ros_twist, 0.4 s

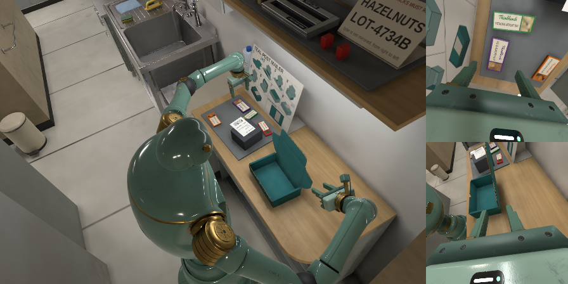R 494 -132 188, -9 82 -57, 100 5 -8, 40. L 466 583 120, 0 0 -100, -98 -20 0, 84. Base. Camera 71 -570 1212, 10 63 -77, 93 -34 -16

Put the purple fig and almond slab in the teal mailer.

right_twist: {linear: {x: 0.000, y: 0.000, z: 0.000}, angular: {x: 0.00, y: 0.00, z: 0.00}}
right_gripper: {position: 0.040}
left_twist: {linear: {x: 0.004, y: 0.015, z: -0.117}, angular: {x: 0.00, y: 0.01, z: -0.07}}
left_gripper: {position: 0.073}
cmd_vel: {linear: {x: 0.000, y: 0.000}, angular: {z: 0.000}}
